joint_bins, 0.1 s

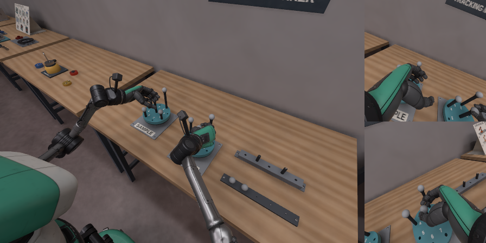R joints 123 53 -93 110 -132 60 -48, 680 -123 146, 54 60 -59, 74 -67 0, 17, tips 15 30 124, 24 61 125, 6 64 126, -10 42 56, -22 42 51. L joints 80 31 -30 109 39 -85 94, 657 93 199, 42 -70 -58, -85 -52 1, 52, tips 15 -14 125, 21 -80 126, 4 -81 125, -12 -81 122, -27 -83 109. Torso joints 114. Base. Camera 273 -346 652, 56 43 -71, 59 -81 -3

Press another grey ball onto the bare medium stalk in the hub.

127 128 128 129 127 128 129 7 128 128 128 128 128 128 128 128 128 128 128 128 128 128 128 128 128 128 128 128 128 128 137 128 128 128 128 128 128 128 128 128 128 128 128 128 128 128 128 128 128 128
